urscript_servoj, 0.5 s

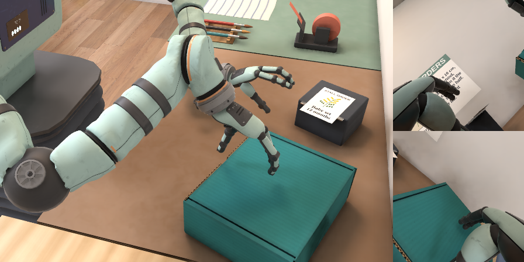R joints 59 33 -39 100 65 -118 105, 580 -122 120, 3 2 -100, 97 -23 2, 81, tips 13 -11 103, 18 89 104, 3 89 105. L joints 54 47 -77 99 -34 -76 140, 599 124 87, 88 -16 -46, -45 8 -89, 78, tips 13 6 105, 18 -84 105, 3 -85 105. Torso joints 226. Base. Camera 657 -693 642, -22 74 -63, 96 28 0
servoj([1.0310, 0.5800, -0.6788, 1.7407, 1.1277, -2.0639, 1.8265]) # right
rq_move(0) # right
set_thumb([0.013, -0.011, 0.103]) # right
set_index([0.018, 0.089, 0.104]) # right
set_middle([0.003, 0.089, 0.105]) # right
servoj([0.9406, 0.8196, -1.3512, 1.7219, -0.5972, -1.3185, 2.4495]) # left
rq_move(8) # left
set_thumb([0.013, 0.006, 0.105]) # left
set_index([0.018, -0.084, 0.105]) # left
set_middle([0.003, -0.085, 0.105]) # left
set_torso([0.226])
set_base([0.000, 0.000, 0.0000])

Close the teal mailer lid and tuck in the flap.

servoj([1.0253, 0.5992, -0.6624, 1.7565, 1.1381, -2.0649, 1.8229]) # right
set_index([0.018, 0.090, 0.104]) # right
set_middle([0.003, 0.090, 0.105]) # right
rq_move(9) # left
set_index([0.017, -0.084, 0.105]) # left
set_base([0.000, 0.000, -0.0001])
